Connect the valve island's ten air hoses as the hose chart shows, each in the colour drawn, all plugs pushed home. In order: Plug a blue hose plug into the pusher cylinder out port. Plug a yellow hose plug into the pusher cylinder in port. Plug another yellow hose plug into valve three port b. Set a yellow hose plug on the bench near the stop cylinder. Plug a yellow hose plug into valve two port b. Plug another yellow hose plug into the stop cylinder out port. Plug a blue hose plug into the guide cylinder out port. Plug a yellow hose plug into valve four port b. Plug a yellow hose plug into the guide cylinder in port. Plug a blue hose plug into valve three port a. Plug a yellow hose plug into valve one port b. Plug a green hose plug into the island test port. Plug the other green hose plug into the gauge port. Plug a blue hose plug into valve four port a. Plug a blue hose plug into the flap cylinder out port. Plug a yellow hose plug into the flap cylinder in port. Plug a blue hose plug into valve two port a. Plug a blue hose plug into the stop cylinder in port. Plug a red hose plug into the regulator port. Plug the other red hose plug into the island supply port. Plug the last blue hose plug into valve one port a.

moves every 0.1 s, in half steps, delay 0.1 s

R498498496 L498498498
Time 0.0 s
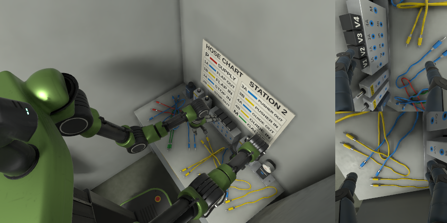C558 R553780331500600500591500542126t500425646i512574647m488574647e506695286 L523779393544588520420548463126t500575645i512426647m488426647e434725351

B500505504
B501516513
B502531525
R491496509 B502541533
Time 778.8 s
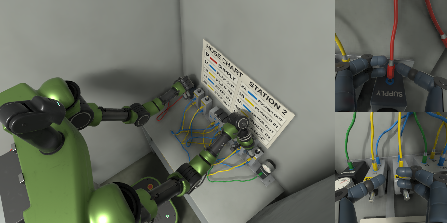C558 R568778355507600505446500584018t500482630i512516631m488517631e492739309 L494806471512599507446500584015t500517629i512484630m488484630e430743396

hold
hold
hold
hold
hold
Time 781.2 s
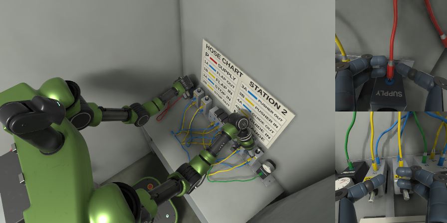C558 R568778355507600505446500584018t500482630i512516631m488517631e492739309 L494806471512599507446500584015t500517629i512484630m488484630e430743396

hold
hold
hold
hold
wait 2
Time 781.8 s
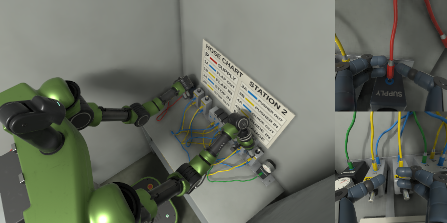C558 R568778355507600505446500584018t500482630i512516631m488517631e492739309 L494806471512599507446500584015t500517629i512484630m488484630e430743396

hold
hold
hold
L498502496503500496500
L497504494505500493500t500496500i500504500m500504500
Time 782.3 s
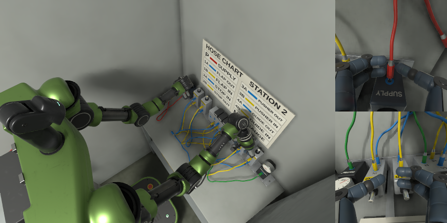C558 R568778355507600505446500584018t500482630i512516631m488517631e492739309 L494806471512599507446500584015t500517629i512484630m488484630e430743396

L495504495505500493500t500495500i500505500
Lt500495500i500505500m500504500
Lt500501500i500505500m500502500
Lt500501500i500505500m500499500
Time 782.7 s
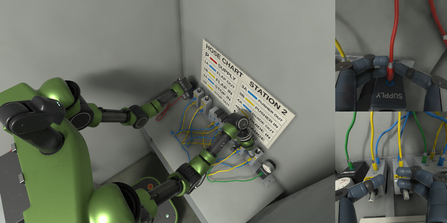C558 R568778355507600505446500584018t500482630i512516631m488517631e492739309 L494807470515598510446500584008t500513630i512489631m488487631e428745394

Lt500493496i500504498m500505498
Lt500485491i500508494m500510495
Lt500481486i500512491m500514492
Lm500513493
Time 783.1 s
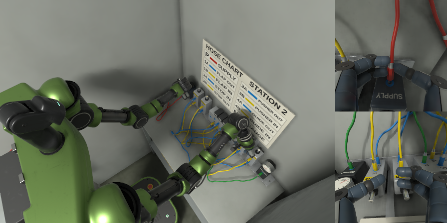C558 R568778355507600505446500584018t500482630i512516631m488517631e492739309 L494807470515598510446500584006t500512629i512490630m488488630e428745394

Lt500484489i500512493
Lt500486491i500511494m500512494
Lt500489494i500508496m500509496
L500496498498500502500
